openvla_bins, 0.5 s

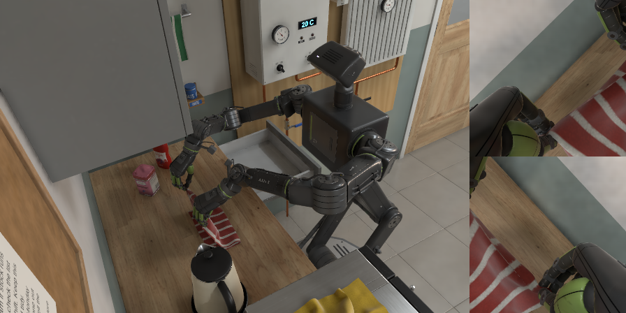R -183 110 1388, 9 78 62, -76 46 -46, 0, tips 16 46 121, 20 59 125, 5 56 123, -12 53 122, -28 55 109. L -106 210 1253, -12 80 58, 97 -3 24, 0, tips 13 -43 124, 22 -50 125, 5 -51 126, -13 -47 122, -28 -49 109. Base. Camera 2002, -9 -78 -62

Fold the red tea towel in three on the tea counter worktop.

120 162 142 127 129 127 0 128 128 128 128 128 128 128 128 128 128 128 128 128 128 128 119 162 142 130 133 123 0 128 128 128 128 128 128 128 128 128 128 128 128 128 128 128 128 128 128
